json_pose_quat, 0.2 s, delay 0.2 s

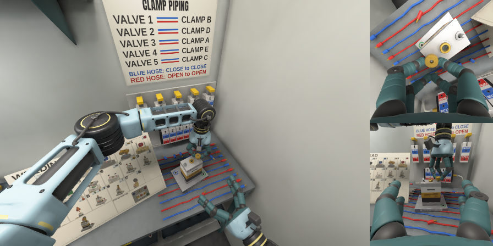R 357 -65 1011, 77 64 7, 64 -77 0, 112, tips 19 -66 131, 19 66 131, -19 66 131, -19 -66 131. L 517 12 1005, 0 0 -100, 2 100 0, 19, tips 19 18 131, 19 -17 131, -19 -5 130, -19 5 130. Base. Camera 138 13 1470, 77 12 -62, 16 -99 0
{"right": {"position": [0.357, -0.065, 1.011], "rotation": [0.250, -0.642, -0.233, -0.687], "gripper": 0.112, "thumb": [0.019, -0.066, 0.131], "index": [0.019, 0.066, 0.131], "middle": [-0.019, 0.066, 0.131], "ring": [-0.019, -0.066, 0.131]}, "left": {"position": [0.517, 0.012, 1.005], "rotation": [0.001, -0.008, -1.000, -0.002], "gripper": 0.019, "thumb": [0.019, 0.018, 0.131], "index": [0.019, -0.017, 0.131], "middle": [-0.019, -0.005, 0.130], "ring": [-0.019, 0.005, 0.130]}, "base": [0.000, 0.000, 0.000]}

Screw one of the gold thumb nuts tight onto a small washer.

{"left": {"position": [0.515, 0.005, 1.005], "rotation": [0.000, -0.181, -0.984, 0.002], "gripper": 0.004, "thumb": [0.019, -0.001, 0.123], "index": [0.019, 0.011, 0.117], "middle": [-0.019, 0.019, 0.114], "ring": [-0.019, -0.019, 0.114]}}
